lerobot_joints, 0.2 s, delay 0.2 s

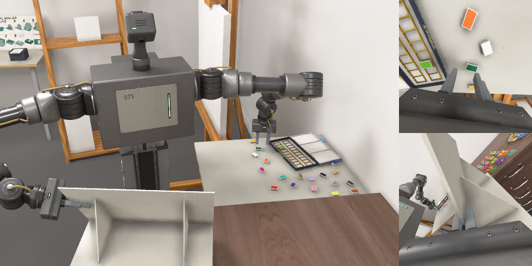R joints 83 82 -103 125 -11 31 -83, 419 -247 1065, 18 95 -27, 81 -30 -50, 3. L joints 95 67 116 127 58 -20 -122, -43 570 849, -11 5 -99, -40 -92 0, 38. Torso joints 754. Base. Camera 1306 -180 1798, -82 26 -51, 30 95 0
{"right_j1.pos": 83.1, "right_j2.pos": 81.6, "right_j3.pos": -102.6, "right_j4.pos": 124.7, "right_j5.pos": -10.8, "right_j6.pos": 31.3, "right_j7.pos": -83.3, "right_grip.pos": 3, "left_j1.pos": 94.5, "left_j2.pos": 67.5, "left_j3.pos": 116.0, "left_j4.pos": 127.4, "left_j5.pos": 58.0, "left_j6.pos": -20.5, "left_j7.pos": -122.2, "left_grip.pos": 35, "t1.pos": 754.0, "forward.pos": 0.0, "left.pos": 0.0, "turn_left.pos": 0.0}

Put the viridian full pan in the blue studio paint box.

{"right_j1.pos": 82.6, "right_j2.pos": 81.7, "right_j3.pos": -102.8, "right_j4.pos": 124.5, "right_j5.pos": -9.6, "right_j6.pos": 31.8, "right_j7.pos": -83.5, "right_grip.pos": 0, "left_j1.pos": 94.1, "left_j2.pos": 69.2, "left_j3.pos": 119.8, "left_j4.pos": 129.1, "left_j5.pos": 54.9, "left_j6.pos": -24.4, "left_j7.pos": -127.2, "left_grip.pos": 35, "t1.pos": 754.1, "forward.pos": 0.0, "left.pos": 0.0, "turn_left.pos": 0.0}
